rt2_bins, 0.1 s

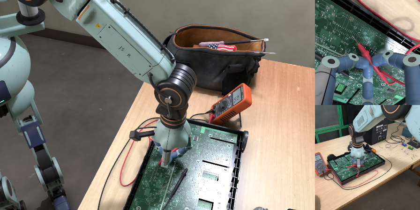R 491 398 38, 0 0 -100, -71 70 0, 2, tips 0 -6 134, 14 8 133, -5 3 135. Camera 906 121 720, -62 35 -70, 47 88 2

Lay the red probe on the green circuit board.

0 128 128 127 128 128 128 255 128 128 128 128 128 128 128 128 128
